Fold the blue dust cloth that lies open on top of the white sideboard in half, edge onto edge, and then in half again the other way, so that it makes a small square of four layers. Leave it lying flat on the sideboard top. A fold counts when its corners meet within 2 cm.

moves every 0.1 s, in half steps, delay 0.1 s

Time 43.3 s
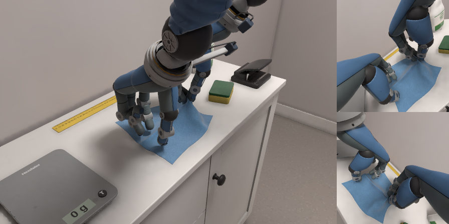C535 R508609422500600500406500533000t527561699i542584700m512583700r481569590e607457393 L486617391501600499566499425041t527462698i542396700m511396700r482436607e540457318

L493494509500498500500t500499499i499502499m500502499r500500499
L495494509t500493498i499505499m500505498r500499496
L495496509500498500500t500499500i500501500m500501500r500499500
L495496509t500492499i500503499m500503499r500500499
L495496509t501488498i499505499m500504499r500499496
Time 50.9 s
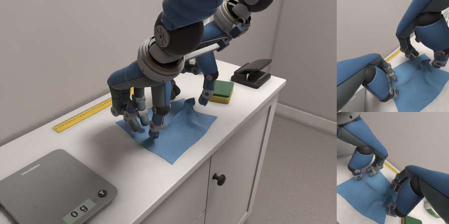C535 R511611424500600499413501549064t526531698i542620700m511621700r482565606e602458382 L482616394500600499566499425030t526453698i542398699m511397699r482436606e540459319

R516514500500510500500t500502500i500497500m500497500r500500499 L499492492500512500500
R512516500502510500500t501509499i499493500m500493499r500500496 L499492492500512500500
R506520499t500502500i500499500m500499500r500500499 L499492494500512500500
R504524499t500498500i500502500r500500502 L499492494500512500500
R504526499500502500500r500500503 L499492494500512500500
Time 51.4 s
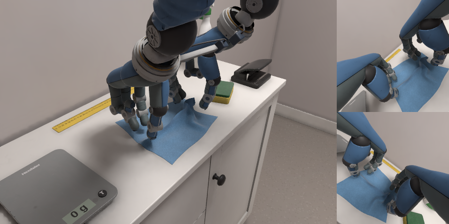C535 R513615424500600500416501555055t527535698i542616700m511617699r482565604e600460377 L481615393500600499559499419030t526453698i542398699m511397699r482436606e535458314

R504524501500502500500 L501492494502510500500
R504522501 L501492496502508498500
R502516500e487528512 L501494496502506498500
R504514499500502500500e489526511 L502494498500506498500
R504510499e491522511 L502496498500504500500
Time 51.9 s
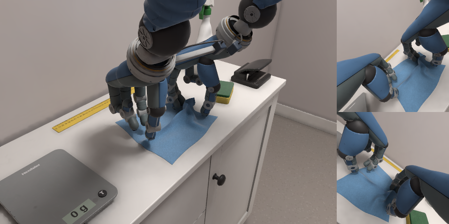C535 R513620424501600500417501556061t526531698i542619700m511618699r482565607e598463377 L481615392500600499554499416030t526453698i542398699m511397699r482436606e529458309

hold
hold
hold
hold
R502500500t500495500i500504500m500505500
R500500502t500485500i500514500m500515500
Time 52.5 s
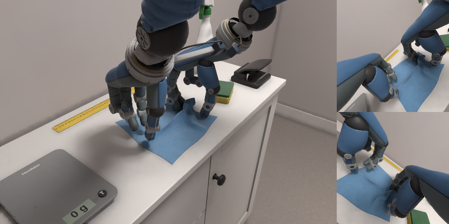C535 R513621424500600500417501556061t526531698i542618699m511618699r482565607e598464378 L481615391500600499553499415030t526453698i542398699m511397699r482436606e528459307

Rt500474500i500526500m500526500
R500500502t500465498i499535498m500534498
R500500502t500479499i499530497m500530498
R500500502t500494500i500510499m500521498
R498498502t500505501i501494501
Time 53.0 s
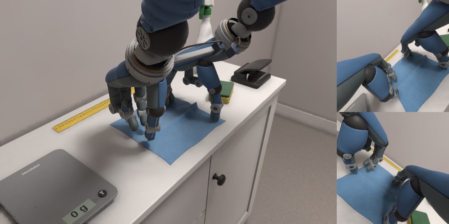C535 R512621425501600500417501556136t526496697i541658698m511658698r482565607e597465378 L481615392500600499553499415030t526453698i542398699m511397699r482436606e528459307

R498498502i501489502m500501500
Rm500496501
R500498502t500507501i500494501m500494502r500500499
R500498502t501515501i499491501m500489502r500500495
R500498502t501521501i499489501m500487502
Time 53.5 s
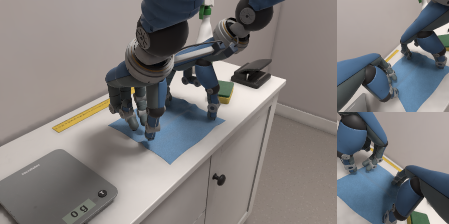C535 R511621425500600500417500556123t526504698i542647700m511659698r482565606e597465378 L481614391500600499553499415030t526453698i542398699m511397699r482436606e528458307

R500500502t501516500m500489501r500500495
R500500502t500507499i500494500m500492500r500500495
R500502502i500496499m500494500
R500502502i500495499m500495500r500501496
Rm500496500r500501496
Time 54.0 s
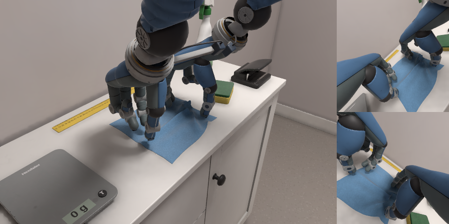C535 R510621426500600500417500556093t527521698i541635700m511645699r482565598e597466378 L481615391500600499553499415030t526453698i542398699m511397699r482436606e528459307

R500500500i501497500m500496500r500501496
R500500500r500501499
Rt499500500r500501502
R502500500i500499500r500500504
Rt500499500i500499500r500499505
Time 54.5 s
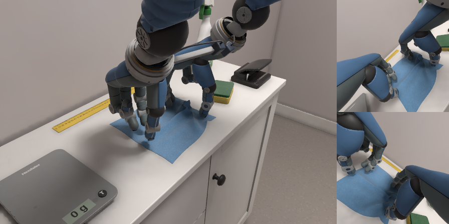C535 R510621426501600500417500556090t527520698i542632699m511641699r481567596e597466378 L481615391500600499553499415030t526453698i542398699m511397699r482436606e528458307

Rr500499505
Rr500499504
Rr500499503
Rr500500502
Rt500499500r500500502
Rt500493501i500506501m500504501r500500502
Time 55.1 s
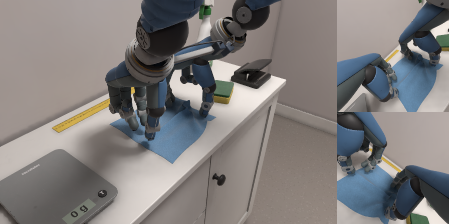C535 R510621426500600500417500556090t527520698i542631699m511640699r482565603e597466378 L481615391500600499553499415030t526453698i542398699m511397699r482436606e528458307

Rt500481501i500517501m500511501r500500503
Rt500475500i500519500m500516500r500500503
Rt500480499i500518499m500515500
R502500500t500490499i500512499m500511500
Ri500507500m500507500
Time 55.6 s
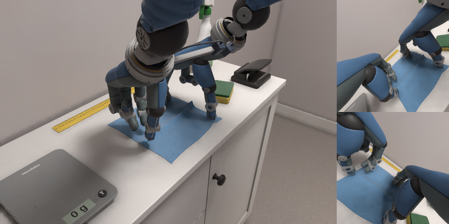C535 R510621426500600500417500556135t526494698i542653700m511656699r482565606e597466378 L481615391500600499553499415030t526453698i542398699m511397699r482436606e528459307

Ri500502500
R504500499
hold
Rm500500501
Rm500499500
hold
R502500500m500498500
hold
Rm500497501
hold
